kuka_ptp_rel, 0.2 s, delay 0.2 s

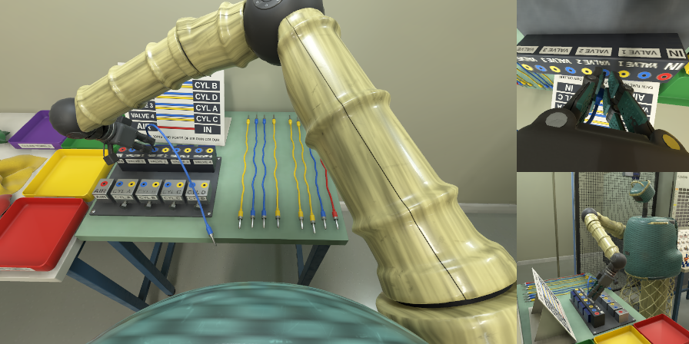R joints 114 -18 66 84 85 79 -59, 675 365 945, 54 -19 -82, 34 94 0, 12. Torso joints 605. Camera 128 1 1450, 65 1 -76, 2 -100 0

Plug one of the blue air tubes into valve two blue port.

PTP_REL {A1 -0.25, A2 -0.13, A3 -0.23, A4 0.04, A5 -0.21, A6 -0.14, A7 0.28}
GRIP(0.1)
